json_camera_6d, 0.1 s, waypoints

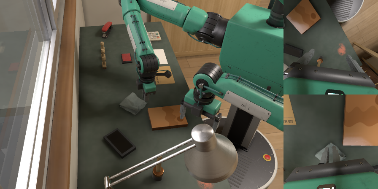R 18 12 1270, -4 66 75, 29 73 -62, 13. L 197 100 959, -1 72 69, 81 41 -42, 110. Camera 934, 1 -73 -69
{"right": {"position": [0.018, 0.012, 1.270], "rotation": [0.955, -0.194, 0.227, 0.295, 0.727, -0.620], "gripper": 0.013}, "left": {"position": [0.197, 0.100, 0.959], "rotation": [0.588, -0.554, 0.590, 0.809, 0.410, -0.421], "gripper": 0.110}}

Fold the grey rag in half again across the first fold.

{"right": {"position": [0.007, 0.006, 1.264], "rotation": [0.992, 0.094, -0.079, -0.123, 0.718, -0.685], "gripper": 0.013}, "left": {"position": [0.197, 0.100, 0.959], "rotation": [0.588, -0.553, 0.590, 0.809, 0.411, -0.420], "gripper": 0.110}}
